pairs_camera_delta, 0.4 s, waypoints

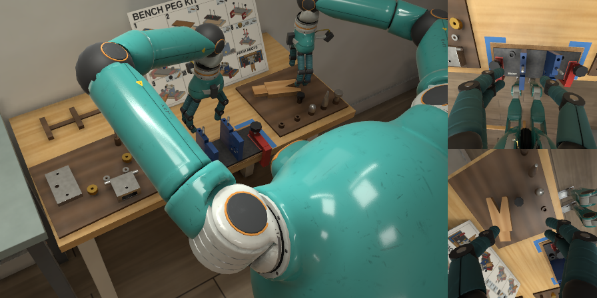R 214 -228 1258, -2 66 75, 17 74 -64, 76, tips 0 -47 146, 12 46 147, -12 46 147. L -49 -76 1095, -6 68 73, 85 -35 39, 60, tips 0 39 149, 12 -38 150, -12 -38 150. Base. Camera 934, 3 -66 -75

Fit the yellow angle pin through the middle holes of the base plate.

R: grip=+1 thumb thumb_x=+0 thumb_y=+0 thumb_z=+0 index index_x=+0 index_y=+0 index_z=+0 | L: position x=+0 y=+0 z=+0 grip=+66 thumb thumb_x=+0 thumb_y=+37 thumb_z=-5 index index_x=+0 index_y=-36 index_z=-3 middle middle_x=+0 middle_y=-35 middle_z=-3 | base forward=+0 left=+0 turn_left=+0.0
